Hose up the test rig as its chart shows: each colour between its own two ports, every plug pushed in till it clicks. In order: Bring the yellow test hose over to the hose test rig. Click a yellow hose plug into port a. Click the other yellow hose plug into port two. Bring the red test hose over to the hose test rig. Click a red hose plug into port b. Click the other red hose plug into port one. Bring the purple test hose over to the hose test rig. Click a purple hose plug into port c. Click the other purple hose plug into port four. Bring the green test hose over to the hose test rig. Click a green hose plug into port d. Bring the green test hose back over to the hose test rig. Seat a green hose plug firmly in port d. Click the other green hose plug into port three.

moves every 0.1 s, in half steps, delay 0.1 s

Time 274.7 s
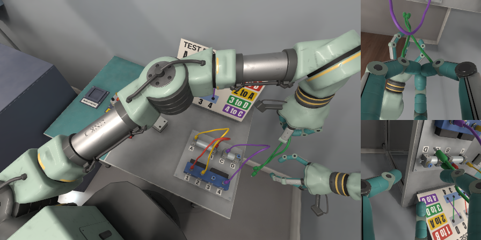C562 R603640276461586533435449556065t500459647i535520646m466520646e600597191 L584593294532594487473522594002t500508634i509497635m492495635e497559300

L496500502488462504500t500493495
L496500502488462504500
L494502501488462504500
L494500501488464504500
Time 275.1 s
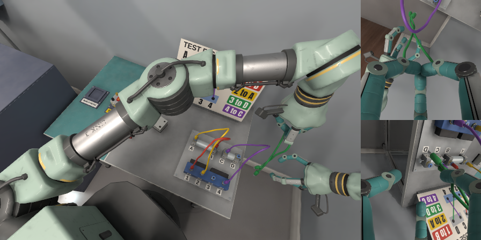C562 R603640276461586533435449556065t500459647i535520646m466520646e600597191 L584594294532594488451528582002t500508634i509497635m492495635e497560300

L494500501488468504500e509516494
L496500500491470504500
L496500500491474504500
L496500500493478503500
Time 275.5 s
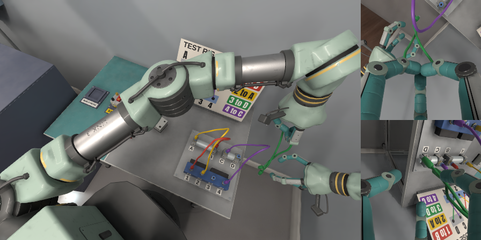C562 R603640276461586533435449556065t500459647i535520646m466520646e600597191 L584594295532594488434531568002t500508634i509497635m492495634e498561300

L494498501494482501500
L493498500494486501500
L494498501497490501500
L494498498497494501500
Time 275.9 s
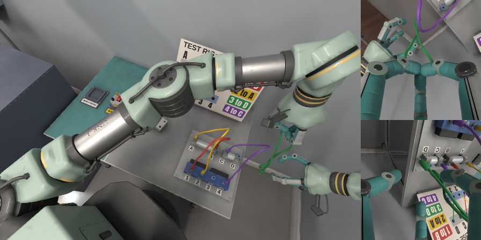C562 R603640276461586533435449556065t500459647i535520646m466520646e600597191 L584595295532594488427533560002t500508634i509497635m492495634e498562300

hold
hold
hold
hold
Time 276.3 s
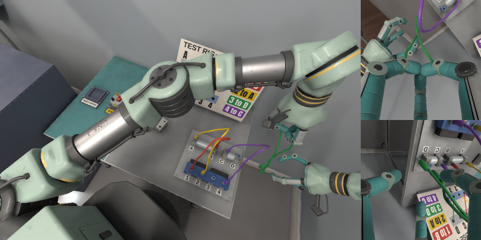C562 R603640276461586533435449556065t500459647i535520646m466520646e600597191 L584595295532594488425533558002t500508633i509497635m492495634e498562300

hold
hold
hold
hold
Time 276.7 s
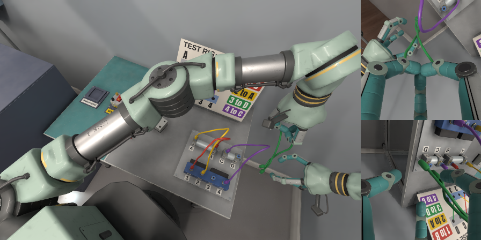C562 R603640276461586533435449556065t500459647i535520646m466520646e600597191 L584595295532594488426533558002t500508633i509497635m492495634e498562300

hold
hold
R490504496500502500500t500509499i493496500m506496500 Lt500491493i485507488m513508489
R483512494500504500500t500502499i499499500m501499500 Lm513509489
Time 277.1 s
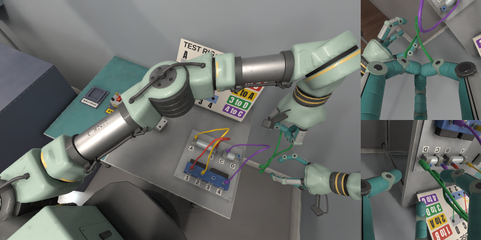C562 R603640276461586533435449556065t500459647i535520646m466520646e600597191 L584595295532594488426533558002t500508633i509497635m492495634e498562300

R473526495500506500500t500506499i493496499m507496499 Li484507487
R466536498502506501500t500504500i496498500m503498500
R467542503t500504500
R472542511500504500500t500504501i497498501m503498501 L496498500
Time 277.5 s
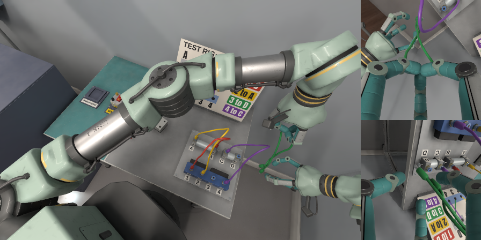C562 R599645276462586535437448558051t500466646i529517646m471517646e600600188 L584595295532594488426533558002t500508633i508497635m492495634e498562300

R478532512t500504501i497498501m503498501
R484522511t500504500i497498500m503498500
Rt500505498i494496498m506497498
R494502501t500501500i499499500m501499500
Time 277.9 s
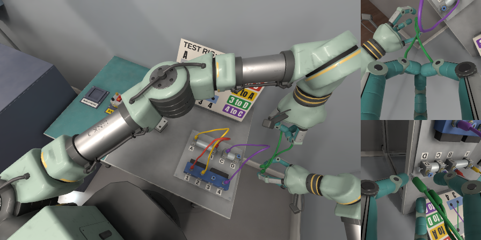C562 R596651278462586535438448559043t500471647i526515647m474515647e599605188 L584595295532594488426533558001t500508633i508497635m492495634e498562300

hold
Rt500499500i500500501m500500501
Rt500505498i493496497m506496498
Rt500502499i497498499m502499499
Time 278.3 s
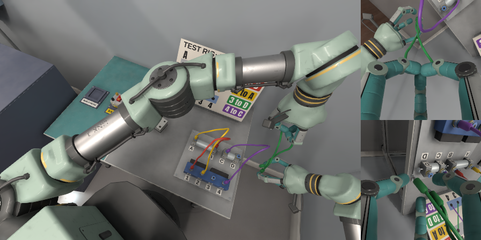C562 R596651278462586535438448559040t500472646i524514647m476514646e599605189 L584595295532594488426533558001t500508633i508497635m492495634e498562300

Rt500506498i492496497m507496497
Rt500500501i502501501m499501501
Rt500501500i498499500m503498500
Rt500499502i501500502m499501502
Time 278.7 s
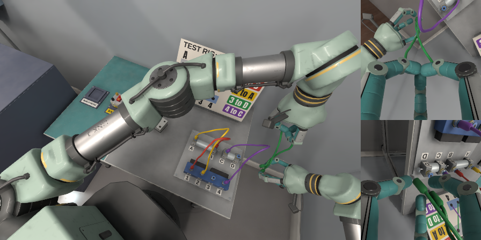C562 R596651278462586535438448559030t500476645i519511645m480512645e599605189 L584595295532594488426533558001t500508633i508497635m492495634e498562300

Rt500502501i498499501m502499501
Rt500503501i498499501m502499501
Rt500504500i497498500m503498500
Rt500505500i496498500m504498500
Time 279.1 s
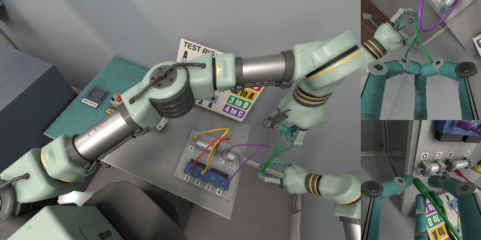C562 R596651278462586535438448559027t500478647i518510646m481511646e599605189 L584595295532594488426533558001t500508633i508497635m492495634e498562300

Rt500505500i496498500m504498500
Rt500505500i496498500m504498500
Rt500505500i496498500m504498500
Rt500505500i496498500m504498500
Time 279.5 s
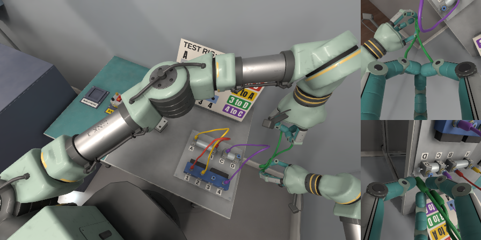C562 R596651278462586535438448559017t500484646i514508646m485509646e599605189 L584595295532594488426533558001t500508633i508497635m492495634e498562300

Rt500505500i498499500m502499500
Rt500505500i501500500m499500500
Rt500505500m500500499
Rt500505500
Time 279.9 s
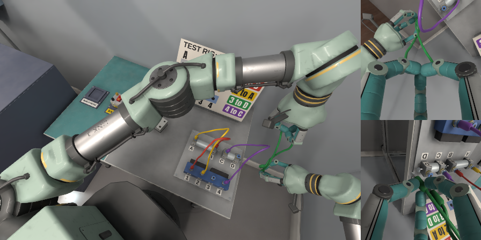C562 R596651278462586535438448559012t500490647i513507647m486508647e599605189 L584595295532594488426533558001t500508633i508497635m492495634e498562300

Rt500505500
R494498501t500502499i496498498m504498499 L494498498
R493498503t500506496i489494494m510495495 L493500500
R489500510t500502500i497499500m502499500 L494504501
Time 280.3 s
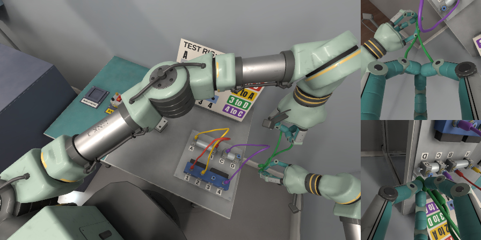C562 R596651278462586535438448559007t500494646i512507646m487507646e599605189 L584595295532594488426533558001t500508633i508497635m492495634e498562300

R482502517499500497500t500501500i499500500m501500500 L495510504
R477506526498500496500t500504498i494498497m506497497 L495514504
R471508531494500494500t500506497i492495496m508496496 L494520506
R468510539493500496500t500507497i492495496m508495496 L495524508
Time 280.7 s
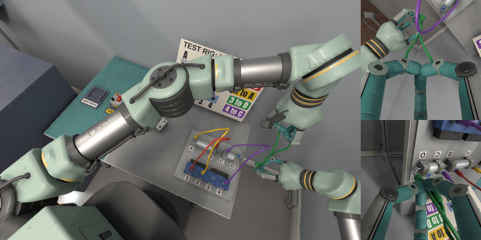C562 R593653281464586535437450559001t500497645i509506645m490506645e599606191 L584597296532594488426533558001t500508633i508497635m492495634e498563301

R463512548492500495500t500502502i499499502m501499502 L494530510
R463516552492500495500t500502501i499499501 L493532512
R460516553492500495500t500503500i497498501m502498501 L494532510
R466516547494500494500i495496499m505497499 L496530510
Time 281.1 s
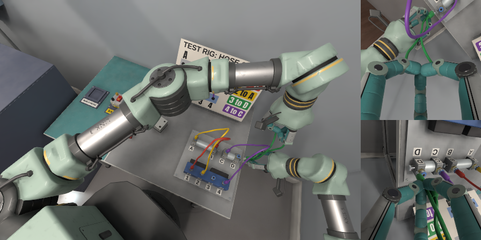C562 R587656290466589530436455562002t500497648i510506647m490506647e597606201 L584603298532594488425533558001t500508633i508497635m492495634e497567304

R468512539496500495500t500503499i494496499m506496499 L496528507
R476512530496500495500i493496499m506496499 L496524507
R481510523i493496499m507496499 L496520507
R487508518i492495498m503498498 L496514507
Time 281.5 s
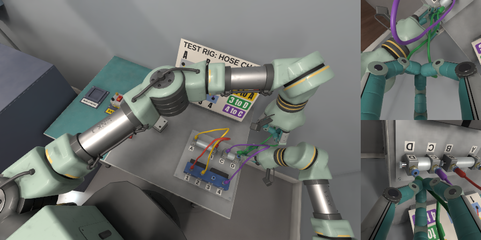C562 R582659296468591527435458563000t500496648i509505649m491505649e594606209 L584608299532594488426533558001t500508633i508497635m492495634e497570306

R492506509498500499500t500508496i490494494m509494495 L495510504
R496506502t500511494i486492491m513492492 L494504501
Rt500512494i485492490m514492492
Ri485491490m515491491
